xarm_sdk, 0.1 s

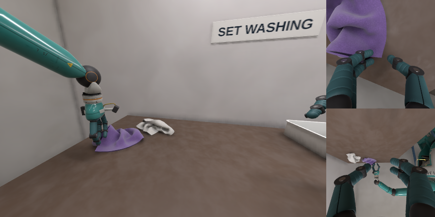R 501 -267 211, -9 77 -64, -99 -12 0, 43, tips 0 -31 146, 12 29 147, -12 30 147. L 509 367 64, 4 2 -100, -88 -47 -4, 30, tips 0 24 145, 12 -24 146, -12 -23 147. Base. Head 15 15. Camera 199 24 290, 93 25 -26, 26 -97 0
right.set_servo_cartesian([501.2, -266.9, 210.7, -179.9, 50.4, -83.1])
right.set_gripper_position(291)
right.move_thumb(0.0, -30.9, 145.7)
right.move_index(11.5, 29.4, 146.6)
right.move_middle(-11.5, 29.5, 146.8)
left.set_servo_cartesian([509.4, 367.0, 63.8, -177.5, 0.2, -62.0])
left.set_gripper_position(203)
left.move_thumb(0.0, 23.9, 145.0)
left.move_index(11.5, -24.1, 146.1)
left.move_middle(-11.5, -22.5, 146.5)
base.move(0.0, 0.0, 0.0)
head.move(14.9, 15.0)

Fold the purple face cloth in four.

right.set_servo_cartesian([501.1, -267.0, 210.7, -179.9, 50.5, -83.1])
right.set_gripper_position(294)
right.move_thumb(0.0, -31.1, 145.7)
right.move_index(11.5, 28.8, 146.5)
right.move_middle(-11.5, 28.9, 146.7)
left.set_servo_cartesian([512.5, 370.6, 49.2, -177.0, 0.1, -68.8])
left.set_gripper_position(189)
left.move_thumb(0.0, 23.7, 145.0)
left.move_index(11.5, -23.7, 146.1)
left.move_middle(-11.5, -21.6, 146.5)
base.move(-0.1, -0.1, 0.0)
